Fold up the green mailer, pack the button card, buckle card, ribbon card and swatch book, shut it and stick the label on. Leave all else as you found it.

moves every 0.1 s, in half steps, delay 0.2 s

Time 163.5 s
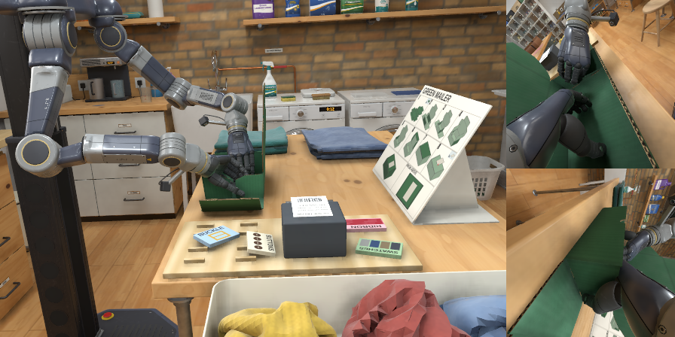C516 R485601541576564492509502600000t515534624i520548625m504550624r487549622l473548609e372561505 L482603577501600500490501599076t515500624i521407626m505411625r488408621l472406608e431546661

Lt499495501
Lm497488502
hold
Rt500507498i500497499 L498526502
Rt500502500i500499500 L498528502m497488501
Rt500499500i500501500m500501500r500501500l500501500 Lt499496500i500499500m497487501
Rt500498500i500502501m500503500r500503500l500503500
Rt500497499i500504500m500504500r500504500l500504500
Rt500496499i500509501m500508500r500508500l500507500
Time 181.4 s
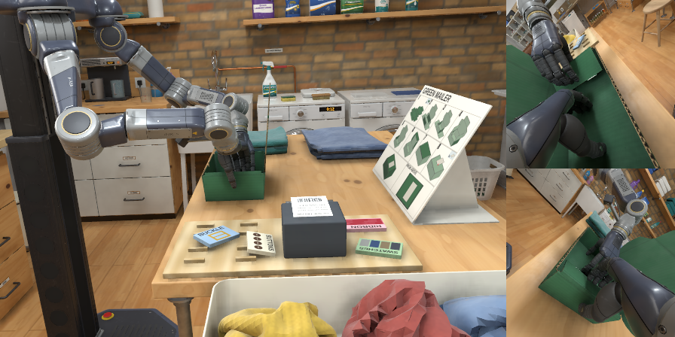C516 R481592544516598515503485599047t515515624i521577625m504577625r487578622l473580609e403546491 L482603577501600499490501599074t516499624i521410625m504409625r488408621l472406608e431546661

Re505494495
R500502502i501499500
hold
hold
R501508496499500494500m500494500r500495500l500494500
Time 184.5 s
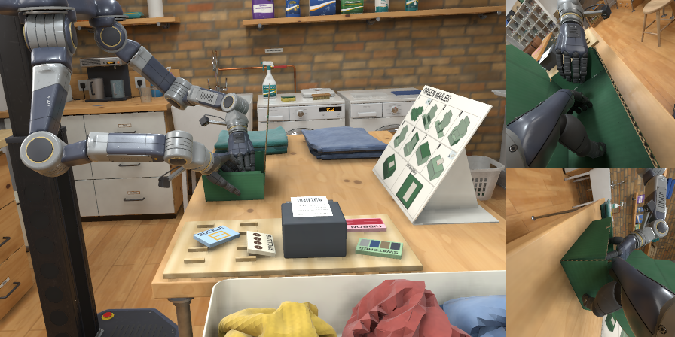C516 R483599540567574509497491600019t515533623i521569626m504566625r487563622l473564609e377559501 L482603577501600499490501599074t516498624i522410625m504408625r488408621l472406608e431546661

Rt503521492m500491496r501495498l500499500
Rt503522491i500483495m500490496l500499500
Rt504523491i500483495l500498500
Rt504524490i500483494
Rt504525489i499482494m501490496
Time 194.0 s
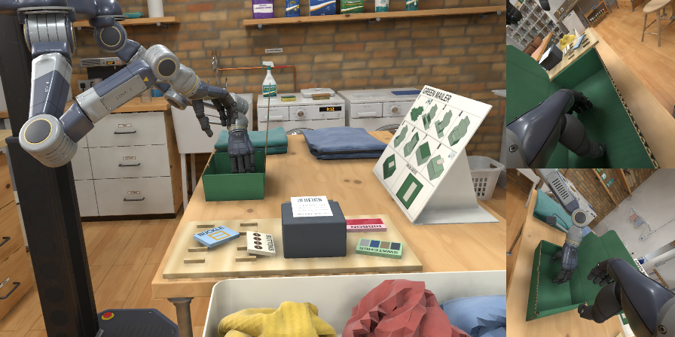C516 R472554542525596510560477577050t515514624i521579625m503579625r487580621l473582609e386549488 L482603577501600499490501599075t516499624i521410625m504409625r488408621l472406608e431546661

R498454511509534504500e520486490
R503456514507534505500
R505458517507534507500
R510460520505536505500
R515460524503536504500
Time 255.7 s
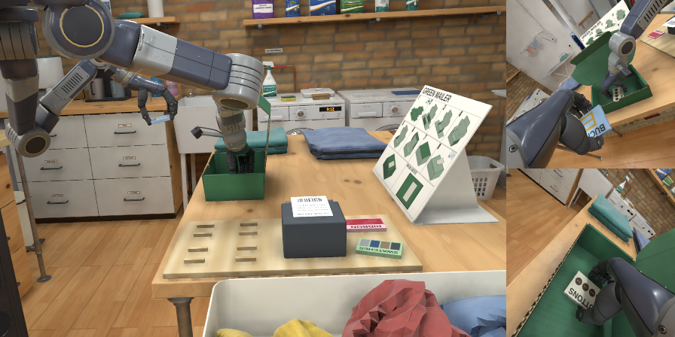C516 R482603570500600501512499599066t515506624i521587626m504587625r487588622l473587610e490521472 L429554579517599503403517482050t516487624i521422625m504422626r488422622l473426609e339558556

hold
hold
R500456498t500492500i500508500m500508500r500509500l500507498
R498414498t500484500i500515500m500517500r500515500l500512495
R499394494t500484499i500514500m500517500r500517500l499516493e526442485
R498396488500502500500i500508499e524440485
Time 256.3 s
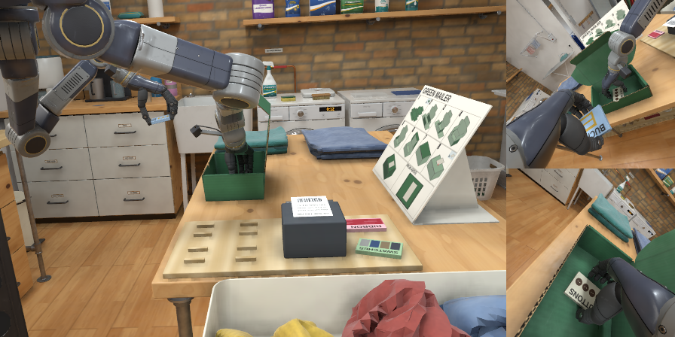C516 R481599571500600501512499599071t515504624i521590626m504590626r487590622l473589609e491520471 L429554579517599503403517482050t516487624i521422625m504422626r488422622l473426609e339559556

R492416461500514500500i500504499
R484442430500524500500
R484470407500532500500
R483490395500536500500e510510429 Lt501482497i501510499m499505499r499503499
R481500392498536502500e504516430
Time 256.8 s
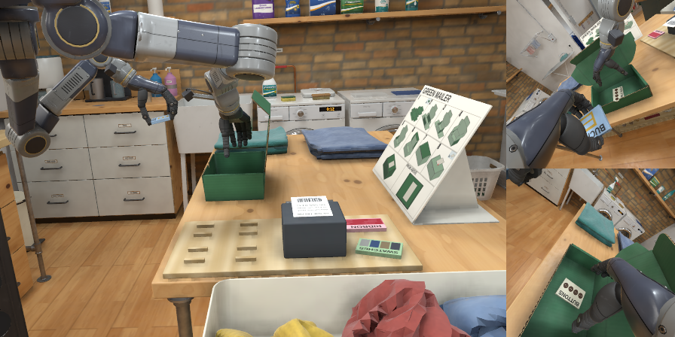C516 R479575562501600502522498598096t515488623i521605624m504606626r487607622l472604602e498507462 L429554579517599503403517482050t516487624i521422625m504422626r488422622l473426609e339558556

R479502392498536502500e499522431
R479500394500538500500e493524436
R479500396498538500500e492524438
R481500396498536500500e488522439
R490502398498536500500e486518438
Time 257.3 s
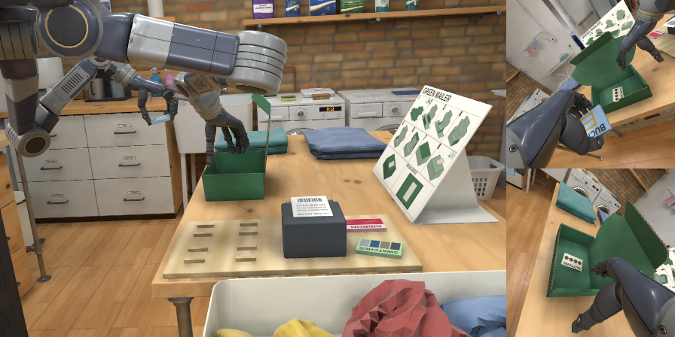C516 R475573533501600502554498584096t515488623i521605625m504606626r487607622l472604602e499512441 L429554579517599503403517482050t516487624i522422626m504422626r487422621l473426609e339558556

R521502408498536500500e482506430
R552504422498534500500e481494422 Lt499482498i499510499
R577504438498530500500e479484427
R592506449498526500500e481476434
R595506455498524500500e481478447
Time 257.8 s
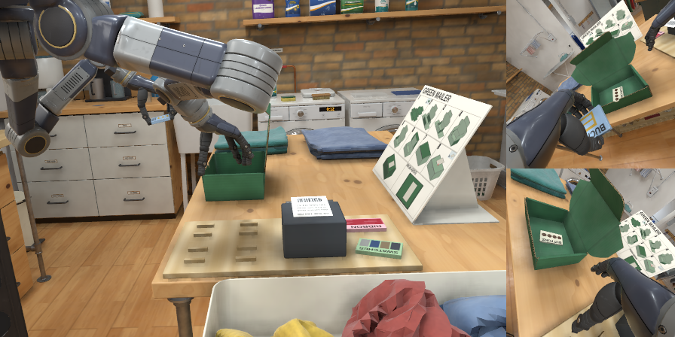C516 R479573508501600502579498561096t515488623i521605625m504606626r487607622l472604602e494515421 L429554578517599503403517482050t516487624i522422626m503422626r487422621l473426609e339558556

R593504457500524498500e482482453 L505502497
R593502457500524498500e485484464 L539516490501506504500
R593504455500524500500e486486472 L574530483499510506500
R595506455500524500500e489488478 L592536480500512508500
R597504454500524498500e493490485 L596536479500512508500
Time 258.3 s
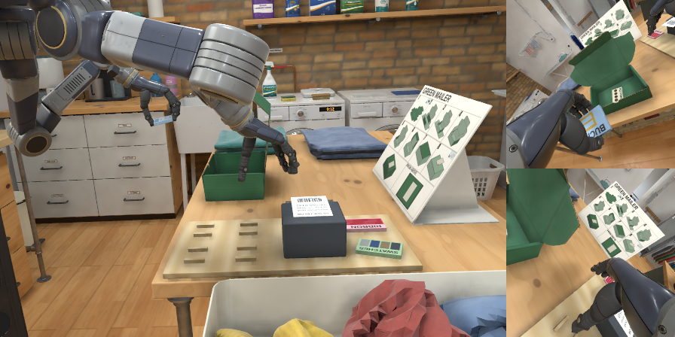C516 R505575495502600500592498540096t515488623i521605625m504606626r487607622l472604602e489509407 L433555578516599503403516484050t515487624i521422626m503422626r487422621l473426609e341558558

R595502455500524498500e496492491 L595536477499510506500
R593500455500524500500e500496498 L593536477501510506500
R593502455502524500500e503498505 L591536478501512506500
R593502457502524498500e506500509 L592536480499512504500
R593504457500524498500e512502518 L592536480499512504500
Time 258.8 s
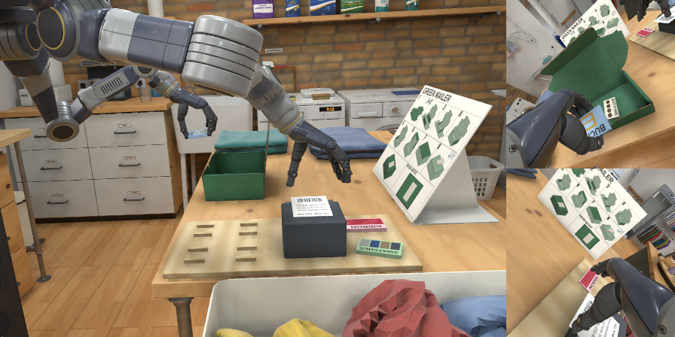C516 R532576483501600500598499518096t515488623i521605625m504606626r487607622l472604602e487507403 L459566572507600501400507495050t515487624i521422626m503422626r487422621l473426609e359551572

R584504461500522498500e515502524 L586532481499510506500
R550500476500514498500 L551518488500506502500
R513498491 L513504495
R494496499
Lt499482497m501505499r501502500
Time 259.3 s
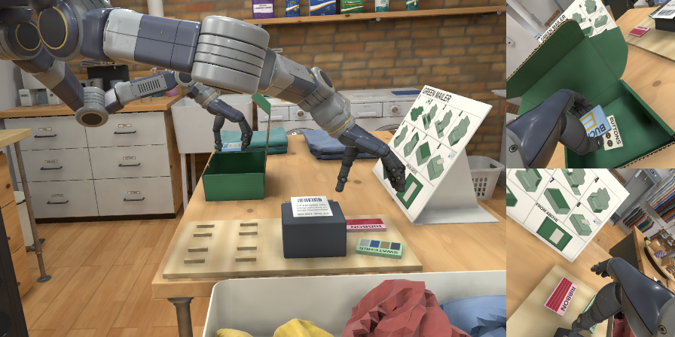C516 R556578472501600500600499498096t515488623i521605625m504606626r487607622l472604602e489506406 L481575567501600500400501505050t515487624i521422626m503422626r487422621l473426609e379543576

hold
hold
R498502502
R499500504
R496498503
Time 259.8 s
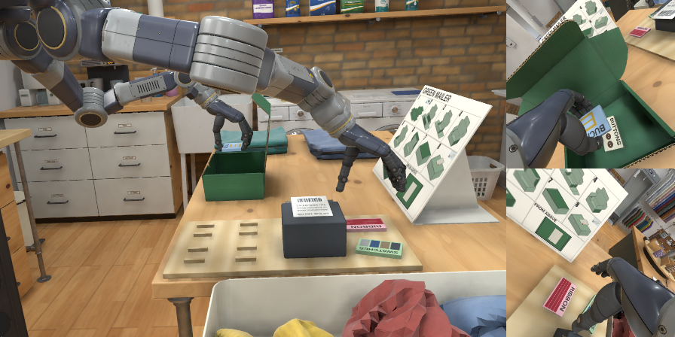C516 R555578472502600500600498498096t515488623i521605625m504606626r487607622l472604602e489507406 L481575567502600500400502505050t515487624i521422626m504422626r487421622l473426609e378543576

L496498501
hold
hold
hold
hold
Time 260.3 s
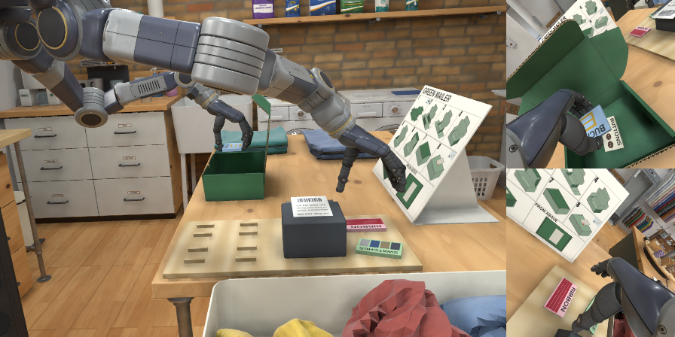C516 R555578473502600500600498498096t515488623i521605625m504606626r487607622l472604602e489507406 L481575567502600500400502505050t515487624i521422626m504422626r487421622l473426609e379543576

hold
hold
hold
hold
hold
Lt501482497
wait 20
Lt502482497
hold
hold
hold
hold
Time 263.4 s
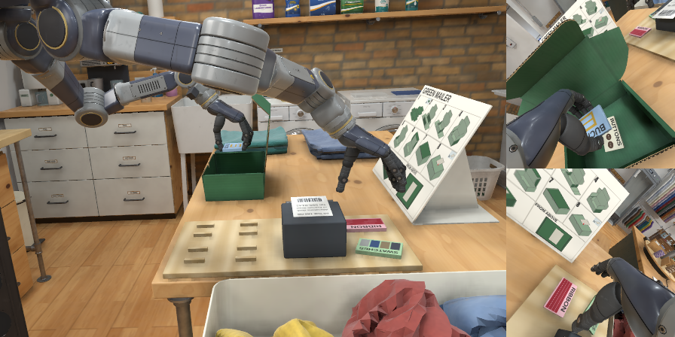C516 R556578473502600500600498498096t515488623i521605625m504606626r487607622l472604602e489507406 L481575567502600500400502505050t516487624i521422626m504422626r487422622l473426609e379543576

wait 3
Lt499482498i499511498
hold
L496518501
L496562501
L496592499
L496596499500500500500
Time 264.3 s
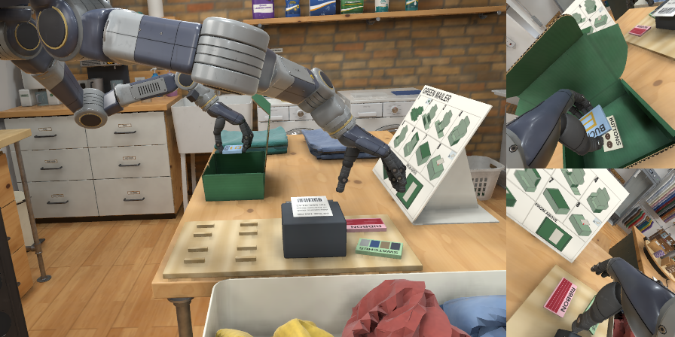C516 R555578473502600500600498498096t515488623i521605625m504606626r487607622l472604602e489507406 L481579567502600500400502505050t515487624i521422625m504422626r487422622l473426609e378544575

L498580498
L498554498e500506490
L496530501e500500498
L496510501
hold
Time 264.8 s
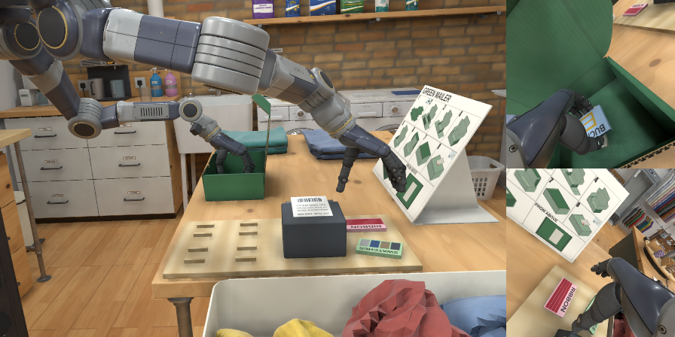C516 R556578473502600500600498498096t515488623i521605625m504606626r487607622l472604602e489507406 L481600567501600500400501505050t515487624i521422625m504422626r487422622l473426609e376550569

R498498500
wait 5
L498498500
hold
hold
hold
Lt501485498i500508499m500504499r500502500
Lt500494500i500503500m500502500r500501500
Lt500501500i500499500m500499500r500499500l500499500
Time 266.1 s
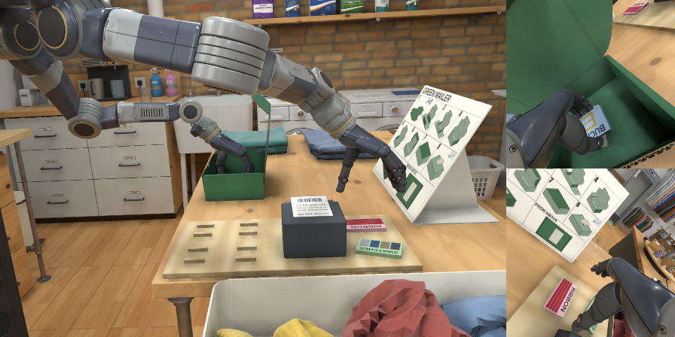C516 R556578473502600500600498498096t515488623i521605625m504606626r487607622l472604602e489507406 L481600567502600500400502505050t515487624i521422625m504422626r487422622l473426609e376550569

Lt500502500i500498500m500498500r500498500l500498500
Lt500503500i500497500m500497500r500496500l500496500
Lt500504500i500496500m500496500r500495500l500495500
Lt500506500i500493500m500493500r500493500l500489500
Lt500503500
hold
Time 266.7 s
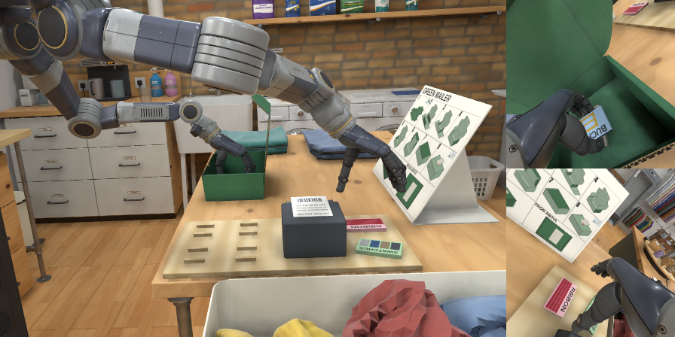C516 R556578473502600500600498498096t515488623i521605625m504606626r487607622l472604602e489507406 L481600567502600500400502505059t515492625i521417626m504417626r487417622l473420609e376550569

hold
Ll500499500
hold
Ll500498500
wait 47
R498516521 L496456499
R498534541500502500500 L496414499
R498546539 L494396501
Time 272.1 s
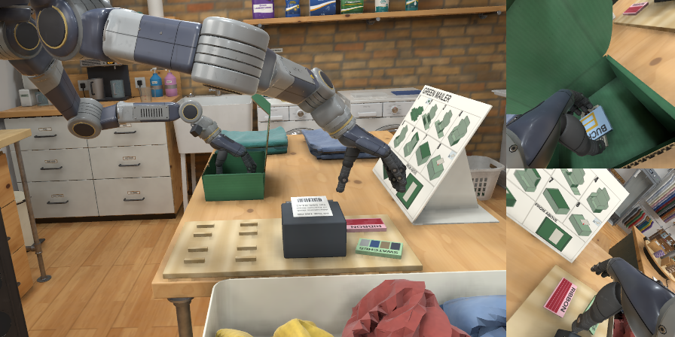C516 R556578473502600500600498498096t515488623i521605625m504606626r487607622l472604602e489507406 L481600567502600500400502505066t515494624i521413626m504413626r487413622l473410609e376550569

R497552525 L487398505e504472530
R496558511e503528526 L458412512500496498500e476486525
R496556503 L429432520499494494500e443506509
R496542501 L407452525500494492500e423522493
R496528499 L398464528500492492500e415530480
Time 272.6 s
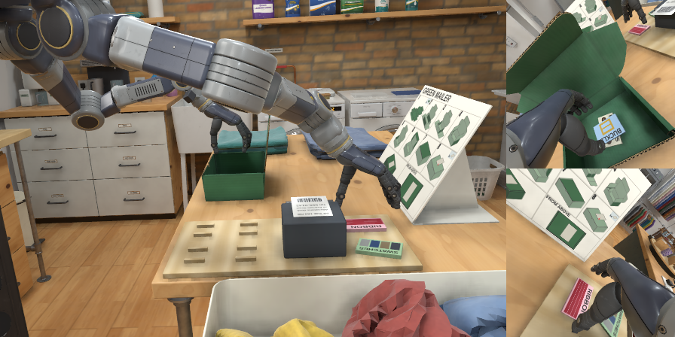C516 R556592480501600500600499497096t515488623i521605625m504606626r487607622l472604602e492515415 L477575568503600500400503504066t515494624i521413626m504413626r487413622l473410609e374545575

R498514500 L396470529498492492500
R498504500 L400472528499492494500
L400472530501492494500
L398470528501492494500
L396470529499492494500e439518449
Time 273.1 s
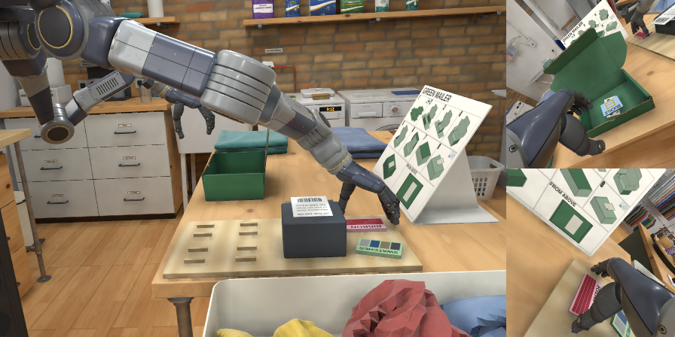C516 R556599481502600500600498497096t515488623i521605625m504606626r487607622l472604602e491518417 L451564575511599501401511496066t515494624i521413626m504413626r487413622l473410609e351553568

L398472528498492492500e447514447
L398472528500492492500
L405474527501494494500
L442484516
hold
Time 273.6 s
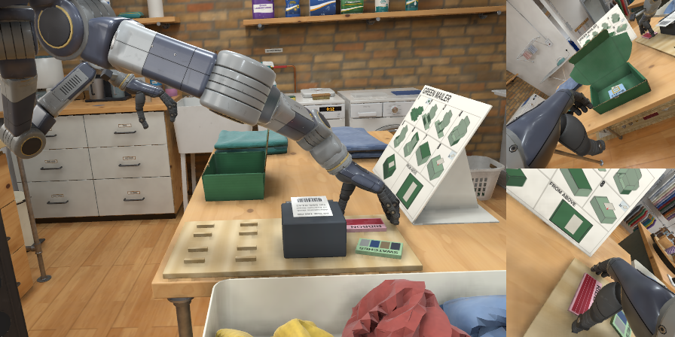C516 R556599481502600500600498497096t515488623i521605625m504606626r487607622l472604602e491519417 L423556584519598503403520488066t515494624i521413626m504413626r487413622l473410609e336559552

L496500503
L498500500500498500500
hold
hold
hold
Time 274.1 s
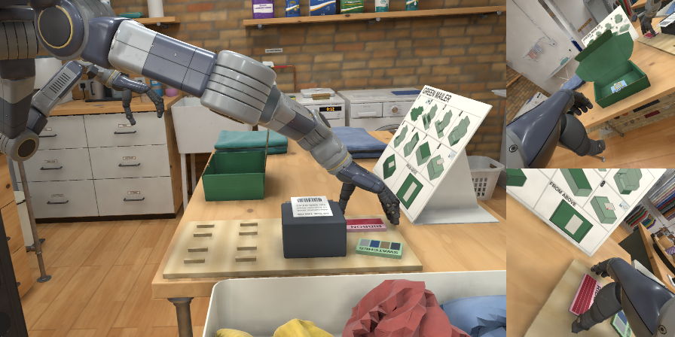C516 R556599481502600500600498497096t515488623i521605625m504606626r487607622l472604602e491519417 L416554586520598503403521487066t515494624i521413626m504413626r487413622l473410609e334560548

L498500500
R498496500
R498496498
hold
hold
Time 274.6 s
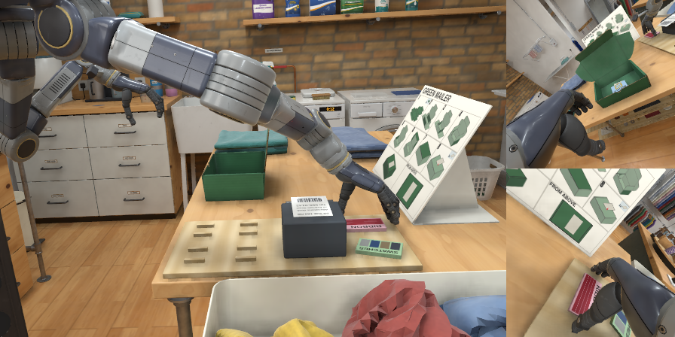C516 R556599481502600500600498497096t515488623i521605625m504606626r487607622l472604602e491518417 L416554586520598503403521486066t515494624i521413626m504413626r487413622l473410609e334560548

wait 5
R498500500
R498504500
R498506500
R498506498
R498506498
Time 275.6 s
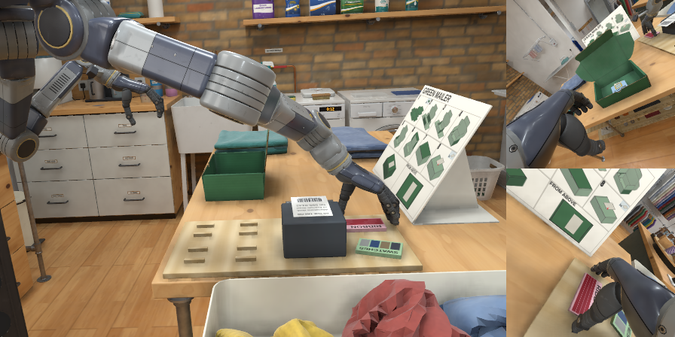C516 R556599481502600500600498497096t515488623i521605625m504606626r487607622l472604602e491519417 L416554586520598503403521486066t515494624i521413626m504413626r487413622l473410609e334560548

R498506498
hold
R498502498
Rm501500500
hold
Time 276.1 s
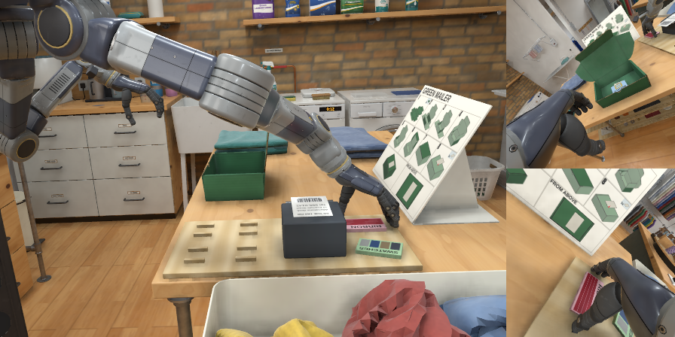C516 R555601481502600500600498497096t515488623i521605625m504607625r487607622l472604602e491520418 L416554586521598503403521486066t515494624i521413626m504413626r487413622l473410609e334560548

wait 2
Rt500509502i500496501m500495500r500496500l500497502
Rt500516502i500488501m500488500r500488500l500491505
Rt500515501m500488500
Ri500492499m500487500r500489499l500491504
Rt500502501i500504500m500500501r500497500l500498501
Rt500508501i500499501m500501500
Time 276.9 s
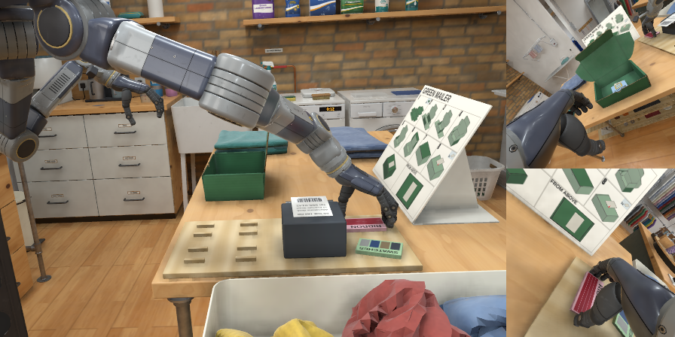C516 R555601481502600500600498497083t515497624i521594626m504597625r487596622l472596607e491520418 L416554586521598503403521486066t515494624i521413626m504413626r487413622l473410609e334560548

Rt500515502i500496501m500501500r500498500
R498500498t500517501i500494501m500499500r500498500
R500486498t500518501i500494500m500496500l500499500
R502464498r501497500
R500436498t500515501i500492501e508466488
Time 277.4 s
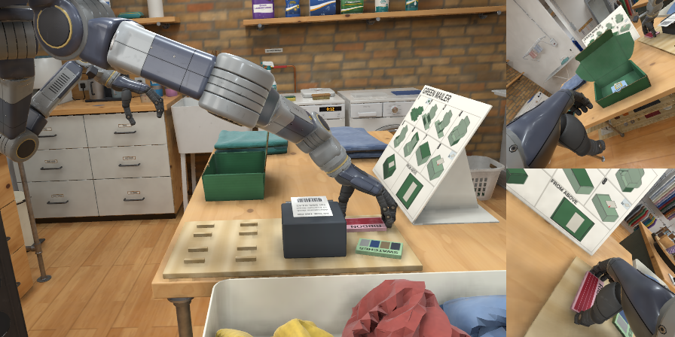C516 R555600481501600500600499497081t515500625i521596626m504596625r487595621l472594607e491520418 L416554586521598503403521486066t515494624i521413626m504413626r487413622l473410609e334560548

R498414500e509452484
R496406499r500496501e507452484
R496414499e506454487
R498448500e503474493
R498482500
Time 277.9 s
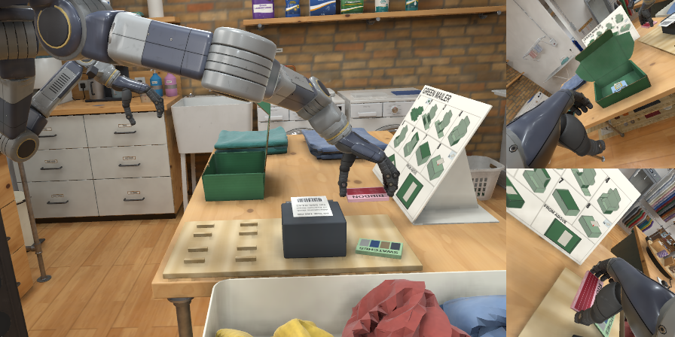C516 R555580480502600500600498497080t515500625i521596626m504596625r488594622l472594607e492510413 L416554586521598503403521486066t515494624i521413626m504413626r487413622l473410609e334560548

Rr500498500
hold
R490498502500498500500
R454496515500488500500
R416496529500480500500e493496483
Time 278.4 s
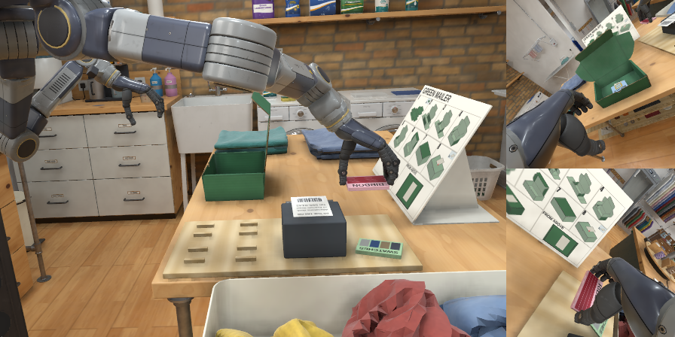C516 R555576480502600500600498497080t515501625i521596626m504596625r487594622l472594607e493507412 L416554586520598503403521486066t515494624i521413626m504413626r487413622l473410609e334560548

R399494536500476500500e493496483
R395494537500474500500e493500487
R395496535500474500500e495504493
R397496535500474500500e498504498
R399498534500474502500e501506506
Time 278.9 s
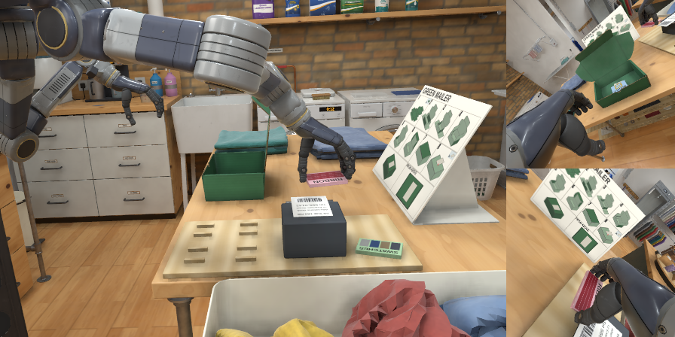C516 R531575489502600500598498518080t515501625i521596626m504596625r487594622l472594607e491506408 L416554586520598503403521486066t515494624i521413626m504413626r487413622l473410609e334560549

R399498536500474502500e505510515
R397496537500476500500e511508524
R397496537500476500500
R399496536500474502500
R399496536498474502500e517516546
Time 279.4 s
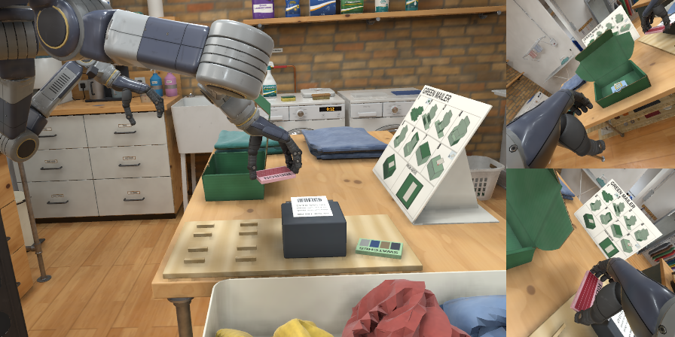C516 R503574499502600501591497541080t515501625i521596626m504596625r487594622l472594607e491508410 L416554586520598503403521486066t515494624i521413626m504413626r487413622l473410609e334560548

R397494537500474500500e519516555
R402494540500474500500e517520566
R423498556500470502500e516514572
R450500575500464502500e515502577
R481500589500462500500e514492571
